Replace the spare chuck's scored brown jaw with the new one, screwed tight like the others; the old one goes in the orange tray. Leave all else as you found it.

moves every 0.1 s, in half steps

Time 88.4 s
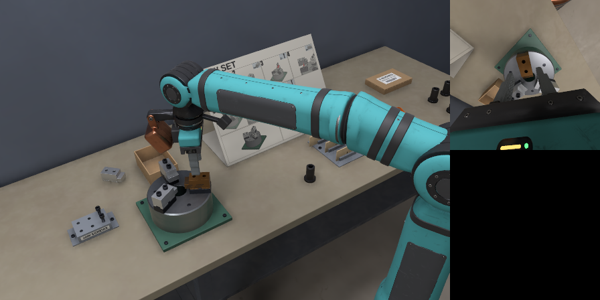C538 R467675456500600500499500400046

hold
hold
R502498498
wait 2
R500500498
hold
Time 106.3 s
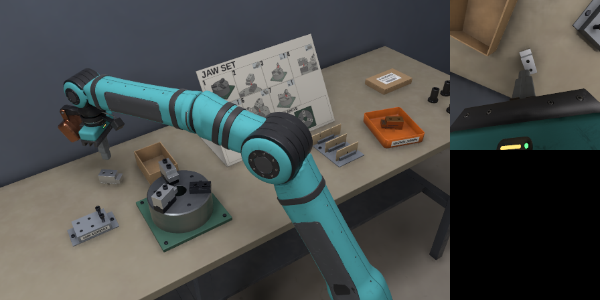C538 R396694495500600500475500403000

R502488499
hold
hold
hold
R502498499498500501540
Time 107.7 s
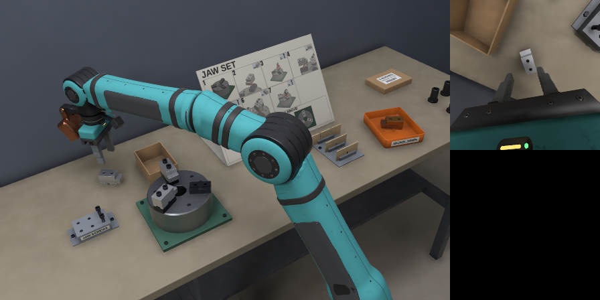C538 R396693494500600500476500403050

R495556487500482500500
R495562489500486500500
R499562494
R502560498
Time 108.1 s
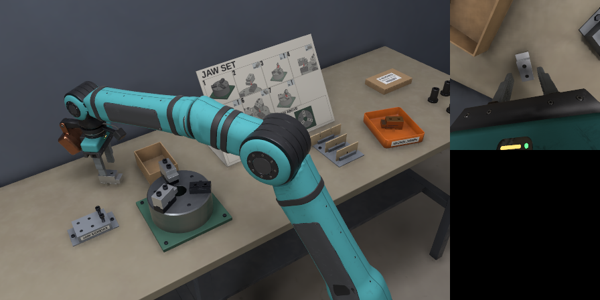C538 R395704492500600500484500401050

R502550500500498502500
R504538499
R502520500
hold
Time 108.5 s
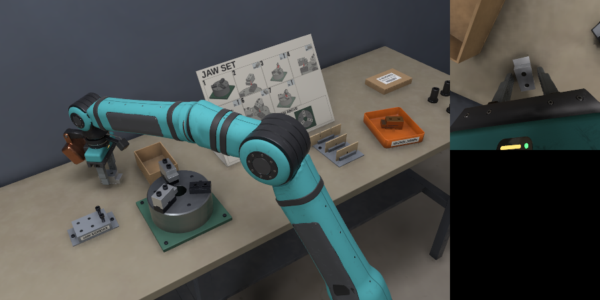C538 R395711492500600500485500401050

hold
hold
R504496499500500500460
R504496499500500500460
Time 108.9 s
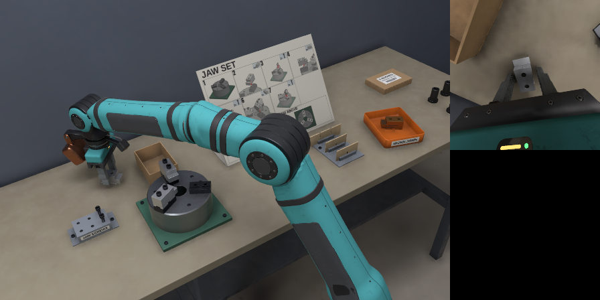C538 R395712492500600500485500401036

R502496500500500500460
R502498500500500500470
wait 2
R502484500
R502458500
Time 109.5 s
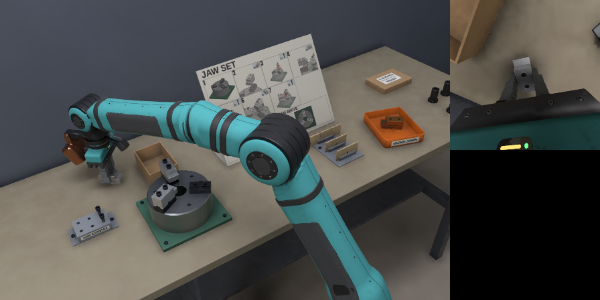C538 R395711492500600500485500401030

R502428500
R504408499
R502408500
R502426502
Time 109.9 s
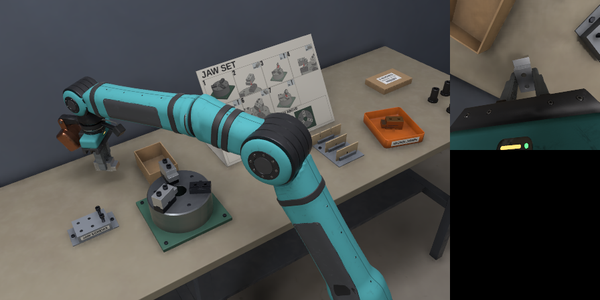C538 R395697492500600500485500401030

R502450502
hold
hold
hold
hold
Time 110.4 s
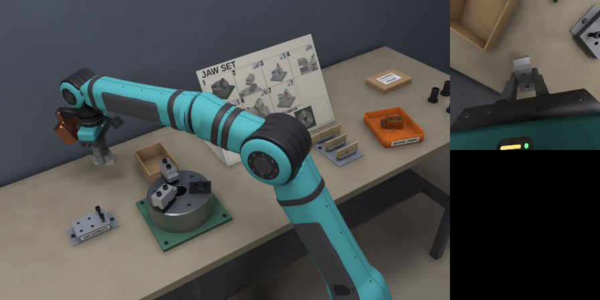C538 R395693493500600500485500401030

R523478488500528500500
R545460477500558500500
R574434462500596500500
R595418454501620502500
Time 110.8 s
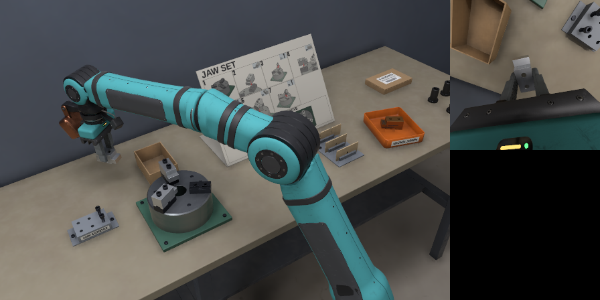C538 R400688489500600500459500409030

R604410448500634500500
R609408446500640500500
R610412445500642500500
R612420444500644500500
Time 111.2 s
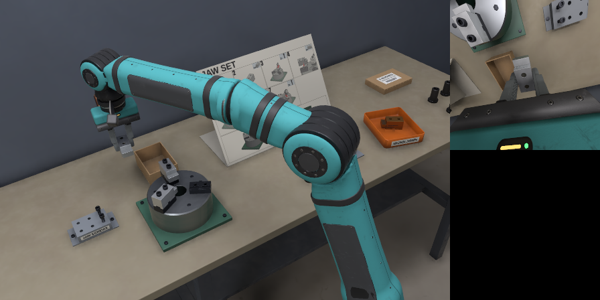C538 R418674481500600500406500466030

R616436442500644500500
R623454438498642500500
R627474436498642500500
R633488433499642498500
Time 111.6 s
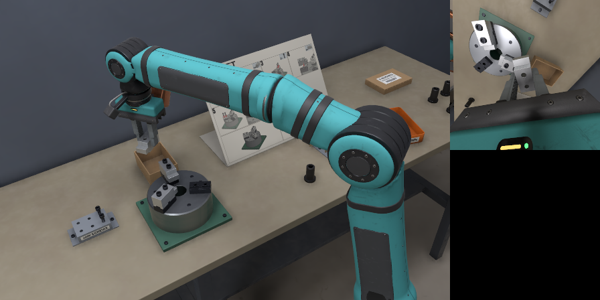C538 R438665471499600500412499548030

R632500433499640498500
R627512436499634498500
R610534443498616499500
R588556454498592499500
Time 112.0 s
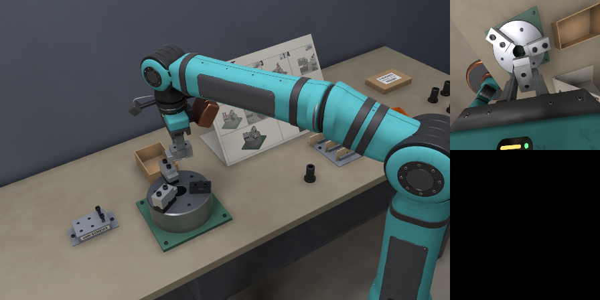C538 R459667460499600500471500596030

R557574471501562498500
R533580483500536498500
R517572491
R508554496500506500500
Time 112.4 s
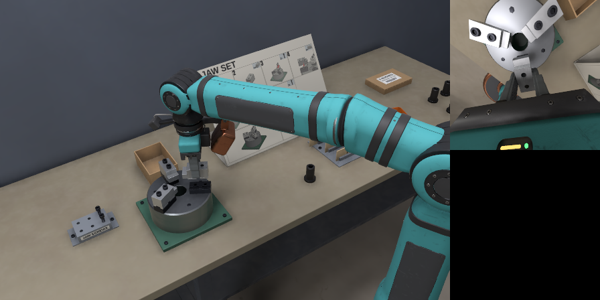C538 R466680456500600500500500600030

R506530498
hold
R502502498
hold
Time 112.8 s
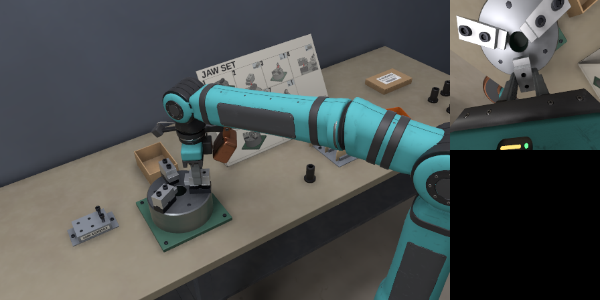C538 R467684456500600500500500600030

hold
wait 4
R500504498
R500512498
R500516498
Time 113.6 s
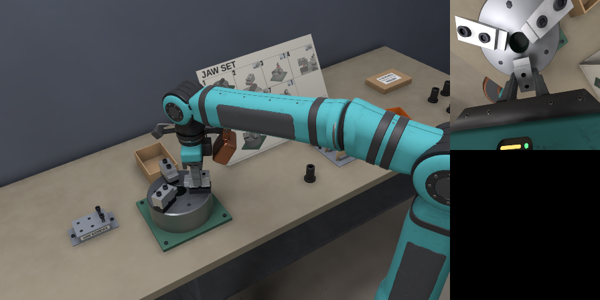C538 R466686456500600500500500600030

R500514500
R502508500
hold
hold
R502500500
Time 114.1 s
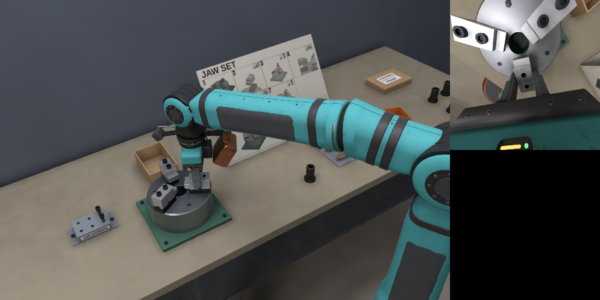C538 R466687456500600500500500600030

R502498500500498500515
hold
hold
hold
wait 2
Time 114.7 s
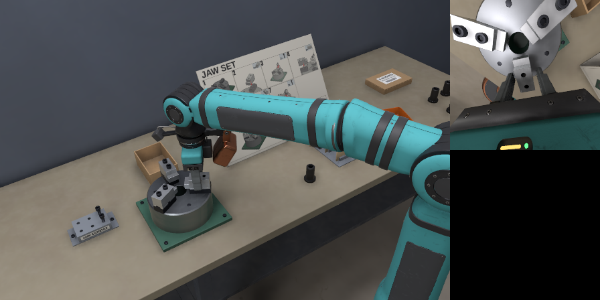C538 R466687456500600500499500600045

R500472498
R500444498500496500500
R494420498500468500500
R484416498500434500500
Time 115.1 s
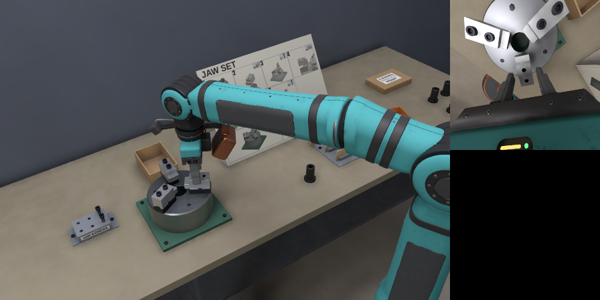C538 R466680456500600500495500600045

R456434498500400500500
R428458494500378500475
R404480492500368500500
R391492491500362500500
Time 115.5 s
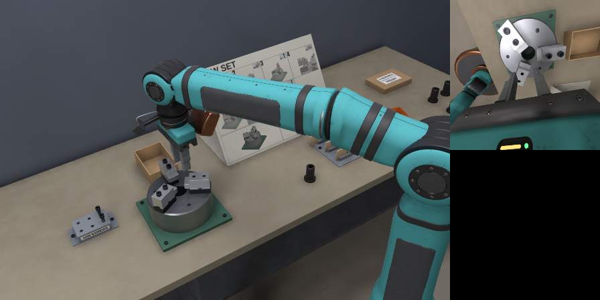C538 R458672456500600500444500583033

R387494492500362500500
R387496490500362500500
R388498492498362501500
R390504493499362502500
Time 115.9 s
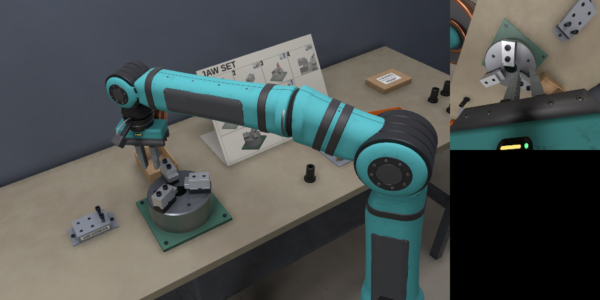C538 R436671454501600500400501507020

R391512493498360502500
R394524494500360502500
R398536494499362502500
R404548493499362502500
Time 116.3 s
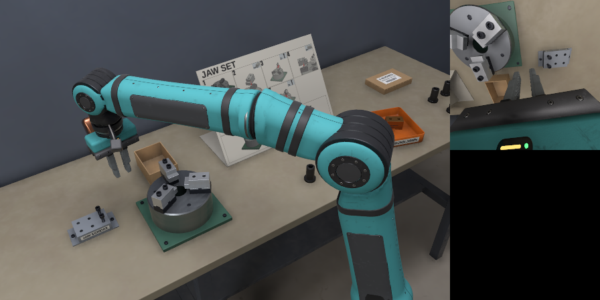C538 R418675453501600500427501432020

R408558493499362501500
R412564494498364501500
R421572495499380503500
R436578498500400502500
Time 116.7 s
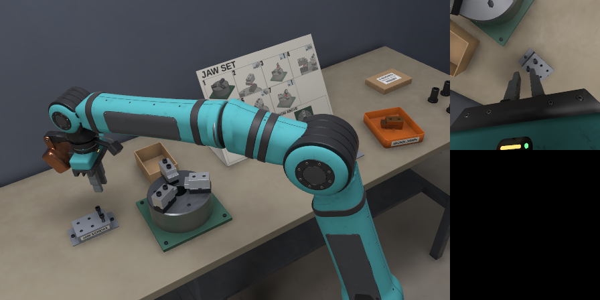C538 R403685452501600500496500400020

R460570497500436502500
R482552498500466500500
R496530499
hold
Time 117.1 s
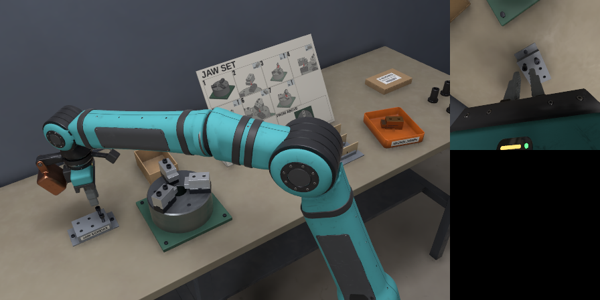C538 R397696452501600500525500403020

hold
hold
hold
hold
hold
R504496501
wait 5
R502516501
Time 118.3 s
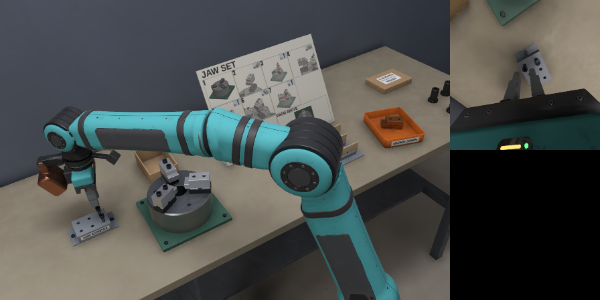C538 R397696452500600500525500403020

R502532501
R502542501
R502536501
R502520501
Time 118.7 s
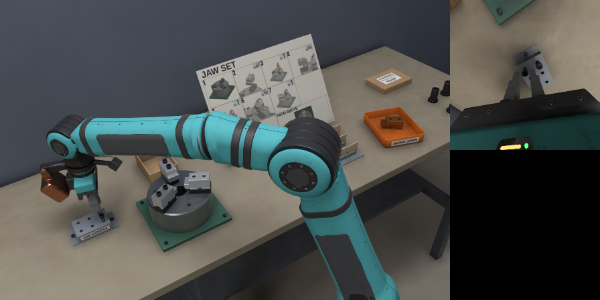C538 R397702452501600500525500403020

hold
hold
hold
R502498501499500502480
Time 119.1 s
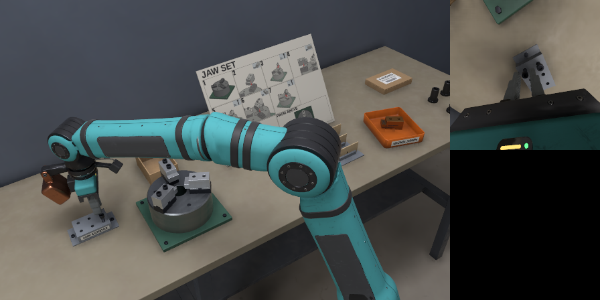C538 R397704452500600500525500403020

hold
hold
hold
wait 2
R502474499500488500500
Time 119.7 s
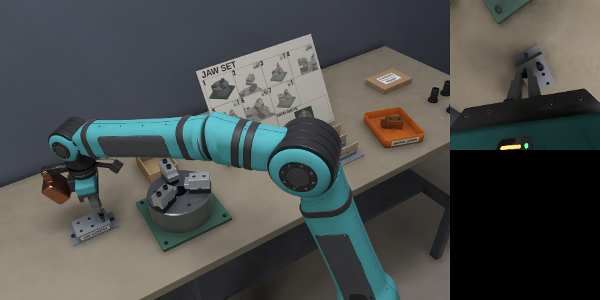C538 R397704452500600500525500403012

R504448499500476500500
R504424499500462500500
R504414501500452500500
R508408501500444500500
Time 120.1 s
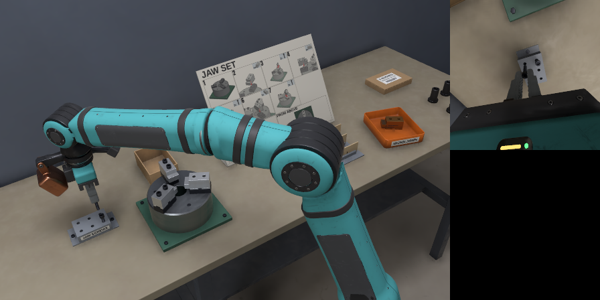C538 R397692452500600500546500411012

R517404501500436500500
R543400502500428500500
R571402504500418500500
R598404507500412500500
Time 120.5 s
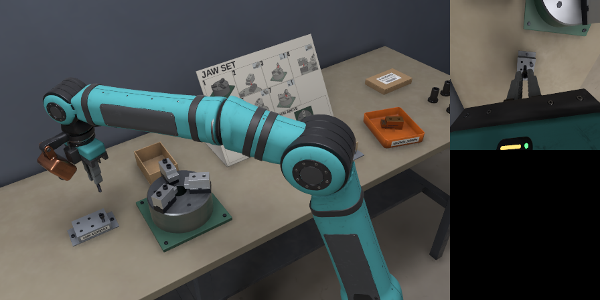C538 R404676452499600500579500439012

R616410508500408500500
R628424508499406498500
R638442509501404497500
R643462508501404497500
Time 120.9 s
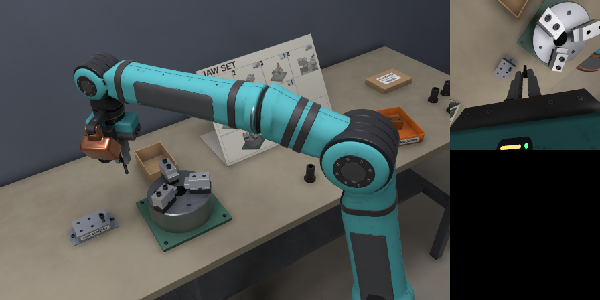C538 R426664454499600500599501490012

R648478509500404498500
R650488510500406498500
R650496509500408498500
R640500509500416498500
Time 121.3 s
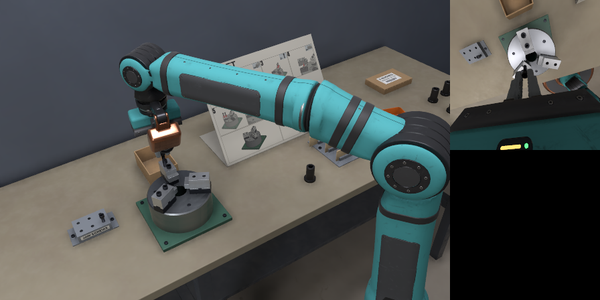C538 R450662455500600500590501544012

R623504507501426498500
R585516504501448498500
R549524503501470498500
R520522501
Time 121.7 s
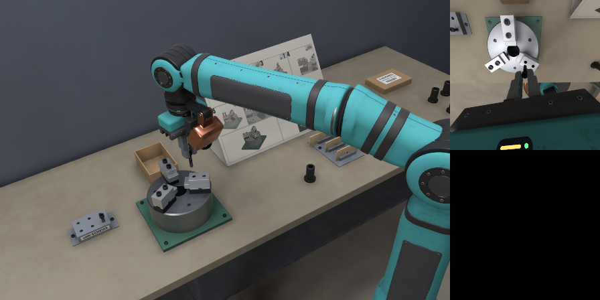C538 R464665456500600500574500568012

hold
hold
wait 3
R501500499
hold
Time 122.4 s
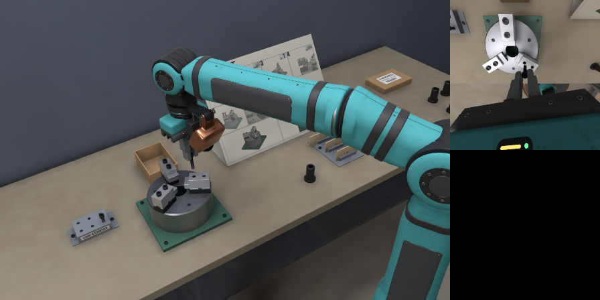C538 R464666456500600500573500568012

hold
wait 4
R500514497
R500530497
R500538497
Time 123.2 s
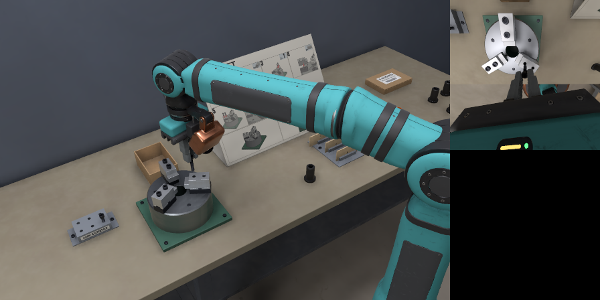C538 R464668456500600500573500568012

R501536499
R501522499
hold
hold
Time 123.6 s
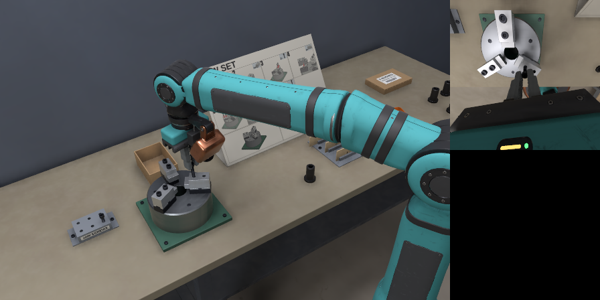C538 R464673456500600500573500568012

hold
R501512499
R501526499
R501534499
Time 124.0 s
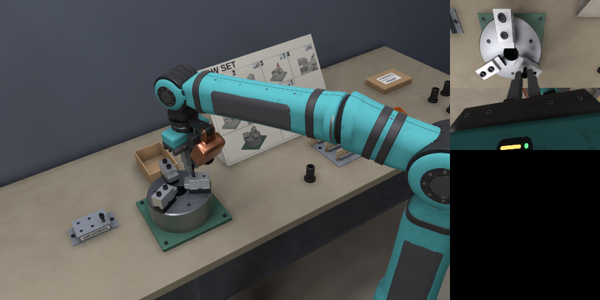C538 R464676456500600500573500568012

R503532500
R503526500
R503520500
R501512499
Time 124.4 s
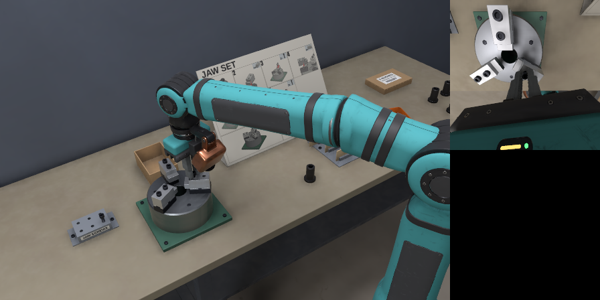C538 R464681456500600500573500568012

hold
hold
R500500497499544501500
R500500497499590501500
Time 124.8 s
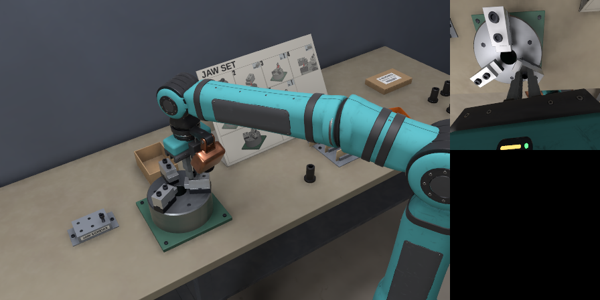C538 R464681456500600500581500559012

R500500497499626502500
R502500497499636502500
R501500496499640502500
R501500496500640502500
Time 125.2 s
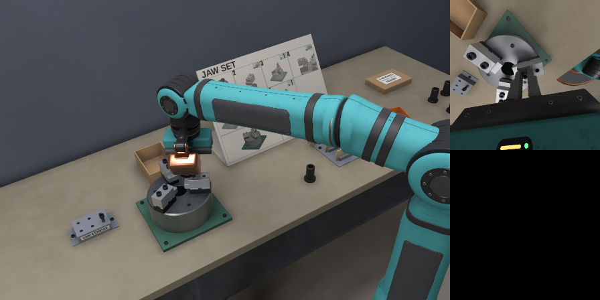C538 R464681456500600500599500485012

R500500496500640502500
R499500496501640502500
R498500496501640502500
R499500496498640501500
